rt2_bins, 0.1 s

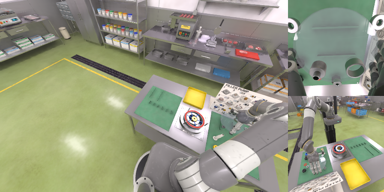R 632 -397 86, 2 -1 -100, 98 -18 2, 152, tips 0 -103 169, 30 98 173, 0 102 171, -30 98 174. Base. Camera 8 187 913, 55 25 -80, 41 -91 0

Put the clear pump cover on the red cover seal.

0 128 128 140 128 128 128 0 128 128 128 128 128 128 128 127 128 128 128 128 128 128 128
